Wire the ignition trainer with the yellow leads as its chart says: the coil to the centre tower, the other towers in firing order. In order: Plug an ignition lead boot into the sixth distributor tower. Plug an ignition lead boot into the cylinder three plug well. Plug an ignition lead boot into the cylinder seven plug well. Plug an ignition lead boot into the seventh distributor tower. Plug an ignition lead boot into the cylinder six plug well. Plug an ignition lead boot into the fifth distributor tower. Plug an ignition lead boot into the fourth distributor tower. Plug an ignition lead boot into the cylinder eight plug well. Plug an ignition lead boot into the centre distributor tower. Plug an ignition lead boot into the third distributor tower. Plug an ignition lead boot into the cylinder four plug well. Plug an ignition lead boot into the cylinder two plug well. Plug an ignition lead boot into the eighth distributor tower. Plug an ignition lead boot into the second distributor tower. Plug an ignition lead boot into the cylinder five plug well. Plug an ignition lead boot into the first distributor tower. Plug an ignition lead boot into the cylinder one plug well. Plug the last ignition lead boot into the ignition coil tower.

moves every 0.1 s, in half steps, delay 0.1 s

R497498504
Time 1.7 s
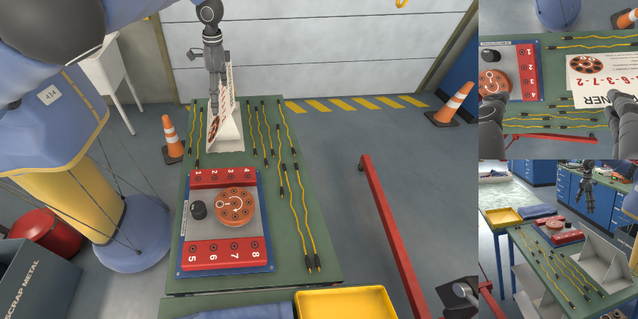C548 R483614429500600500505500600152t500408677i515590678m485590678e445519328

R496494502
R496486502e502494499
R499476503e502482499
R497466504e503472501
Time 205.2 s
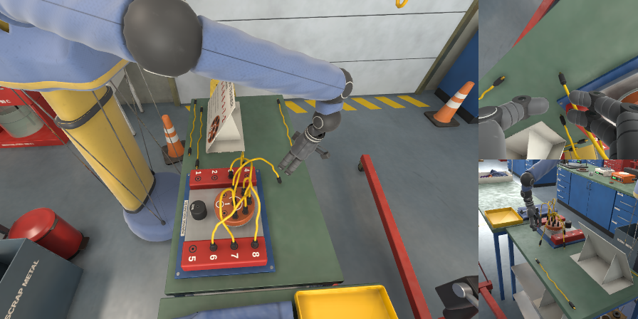C548 R550668389476595520444503417027t500475659i515524660m485524660e472533347

R493580499510460502500
R483564502506476499500
R480544506502488499500
R484522504
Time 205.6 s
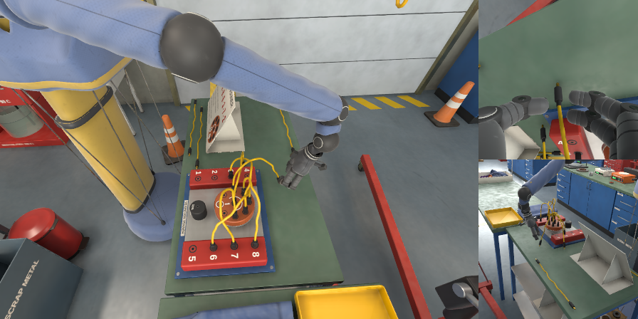C548 R549684389469593519467509406027t500475659i515524660m485524660e479545362

R490510507499498498500
hold
hold
hold
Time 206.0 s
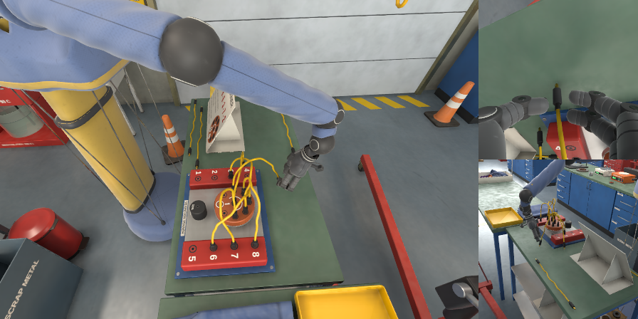C548 R547687389469593519469509405027t500475659i515524660m485524660e479547362

hold
R493506504502500499500
R486516507503498496500
R480524510504494494500
R480526510505492493500
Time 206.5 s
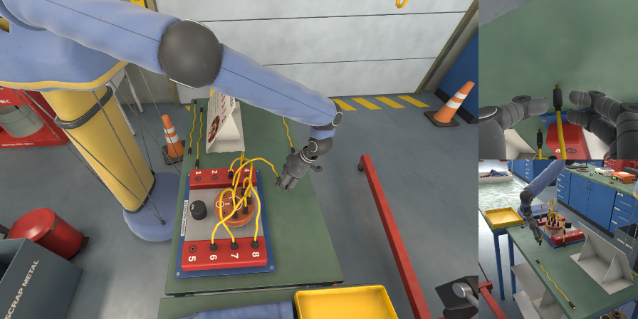C548 R546689390470593519470510405027t500475659i515524660m485524660e478548361

R483522511506494495500
R487516509504496495500
R490508507
R496502505502500499500
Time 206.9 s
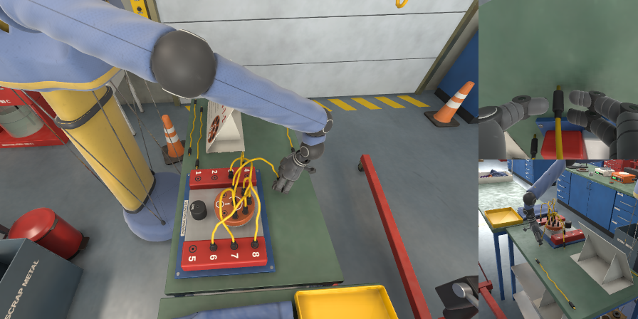C548 R543695392473594521475515404027t500475659i515524660m485524660e475550356

hold
hold
R496496502t500504500i500496500m500495500
Rt500505500i500495500
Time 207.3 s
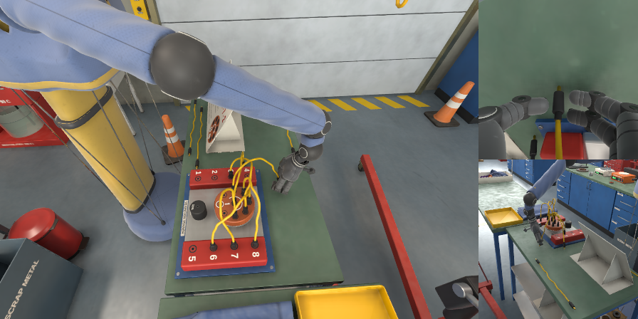C548 R543695392473594522475515404027t500475659i515524660m485524660e475550356

Ri500495500m500494500
Rt500503500i500495500m500494500
Rt500503500i500495500m500494500
Rt500503500i500495500m500494500
